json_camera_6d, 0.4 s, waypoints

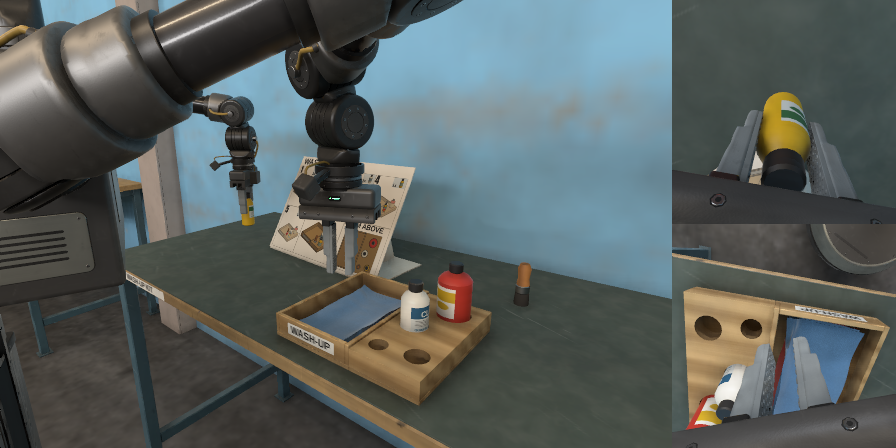R 7 61 613, 1 96 27, -95 -7 30, 18. L -272 -48 1243, 2 96 27, 17 -27 95, 36. Base. Camera 401, -2 -96 -27
{"right": {"position": [0.007, 0.061, 0.613], "rotation": [-0.307, 0.257, -0.917, -0.952, -0.069, 0.299], "gripper": 0.018}, "left": {"position": [-0.272, -0.048, 1.243], "rotation": [-0.985, -0.028, 0.171, 0.172, -0.272, 0.947], "gripper": 0.036}, "base": [0.000, 0.000, 0.000]}

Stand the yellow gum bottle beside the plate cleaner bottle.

{"right": {"position": [0.007, 0.062, 0.613], "rotation": [-0.307, 0.257, -0.916, -0.952, -0.069, 0.299], "gripper": 0.018}, "left": {"position": [-0.202, -0.011, 1.095], "rotation": [-1.000, 0.016, 0.011, 0.006, -0.265, 0.964], "gripper": 0.030}, "base": [0.000, 0.000, 0.001]}
